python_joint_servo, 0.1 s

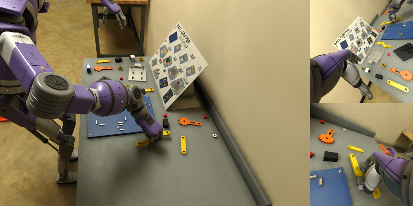R joints 94 65 -104 98 36 -64 101, 502 -400 861, 0 0 -100, 71 -71 0, 7, tips 18 31 107, 19 61 108, 6 45 63, -10 42 56. L joints 113 87 -90 132 83 -55 13, 395 245 1058, 0 0 -100, -82 57 0, 96, tips 15 12 123, 21 -106 124, 4 -106 125, -13 -107 122. Torso joints 476. Base. Camera 341 -889 1575, 22 68 -70, 97 -21 10
right.servo_j([1.642, 1.136, -1.819, 1.708, 0.633, -1.110, 1.764])
right.gripper.move(0.007)
right.move_thumb(0.018, 0.031, 0.107)
right.move_index(0.019, 0.061, 0.108)
right.move_middle(0.006, 0.045, 0.063)
right.move_ring(-0.010, 0.042, 0.056)
left.servo_j([1.965, 1.514, -1.579, 2.311, 1.455, -0.958, 0.229])
left.gripper.move(0.096)
left.move_thumb(0.015, 0.012, 0.123)
left.move_index(0.021, -0.106, 0.124)
left.move_middle(0.004, -0.106, 0.125)
left.move_ring(-0.013, -0.107, 0.122)
torso.move(0.476)
base.move(0.000, 0.000, 0.000)

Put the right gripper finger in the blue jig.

right.servo_j([1.699, 1.159, -1.869, 1.739, 0.638, -1.080, 1.731])
right.gripper.move(0.000)
right.move_thumb(0.018, 0.037, 0.103)
right.move_index(0.020, 0.052, 0.103)
left.servo_j([1.970, 1.517, -1.574, 2.314, 1.460, -0.963, 0.229])
torso.move(0.474)
